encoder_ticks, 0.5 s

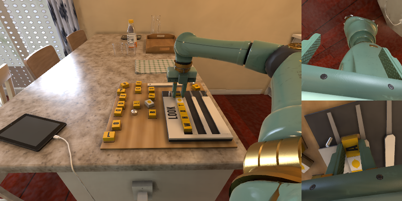R joints -43 101 51 91 129 -105 -94, 449 -529 46, 1 0 -100, -70 -72 -1, 26. L joints 148 46 -86 113 -96 139 -156, 320 189 315, 0 0 -100, 0 -100 0, 110. Torso joints 274. Base. Head -45 36. Camera 154 -62 405, 57 -57 -59, -71 -71 0
1560,3192,2625,3079,3519,859,976,26,3731,2566,1066,3339,961,3633,271,110,274,0,0,2048,1536,2458

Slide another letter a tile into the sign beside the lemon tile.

1576,3172,2621,3118,3521,841,1008,0,3731,2566,1066,3339,961,3634,271,110,274,0,0,2048,1537,2458
